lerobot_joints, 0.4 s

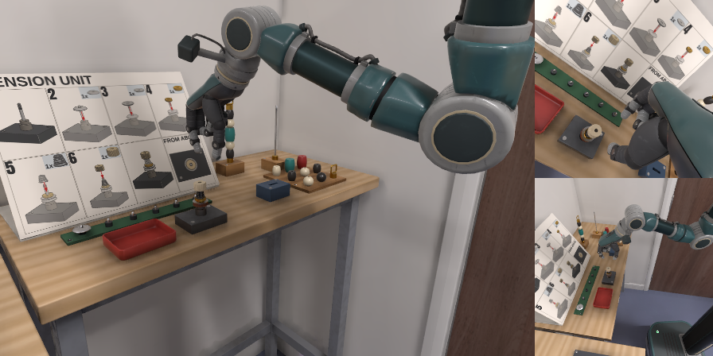R joints -1 13 -1 115 3 -78 16, 482 -212 994, 0 0 -100, 99 -17 0, 24, tips 15 20 124, 15 74 125, 6 43 74, -10 40 66, -22 39 59. Torso joints 915. Base. Camera 26 254 1154, 54 -78 -31, -82 -57 2
{"j1.pos": -0.9, "j2.pos": 12.8, "j3.pos": -1.5, "j4.pos": 114.8, "j5.pos": 3.3, "j6.pos": -77.6, "j7.pos": 16.0, "grip.pos": 25, "thumb_x.pos": 15.1, "thumb_y.pos": 19.7, "thumb_z.pos": 124.5, "index_x.pos": 15.1, "index_y.pos": 74.4, "index_z.pos": 125.4, "middle_x.pos": 6.0, "middle_y.pos": 43.3, "middle_z.pos": 74.4, "ring_x.pos": -10.1, "ring_y.pos": 39.9, "ring_z.pos": 66.2, "little_x.pos": -21.6, "little_y.pos": 39.1, "little_z.pos": 59.5, "t1.pos": 915.4, "forward.pos": 0.0, "left.pos": 0.0, "turn_left.pos": 0.0}

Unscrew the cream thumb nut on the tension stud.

{"j1.pos": -0.8, "j2.pos": 14.0, "j3.pos": -6.2, "j4.pos": 109.3, "j5.pos": 0.9, "j6.pos": -72.1, "j7.pos": 21.7, "grip.pos": 25, "thumb_x.pos": 15.1, "thumb_y.pos": 19.7, "thumb_z.pos": 124.4, "index_x.pos": 15.4, "index_y.pos": 74.2, "index_z.pos": 125.0, "middle_x.pos": 6.0, "middle_y.pos": 43.3, "middle_z.pos": 74.5, "ring_x.pos": -10.2, "ring_y.pos": 40.0, "ring_z.pos": 65.5, "little_x.pos": -21.4, "little_y.pos": 39.2, "little_z.pos": 59.5, "t1.pos": 915.0, "forward.pos": -0.1, "left.pos": 0.0, "turn_left.pos": 0.0}
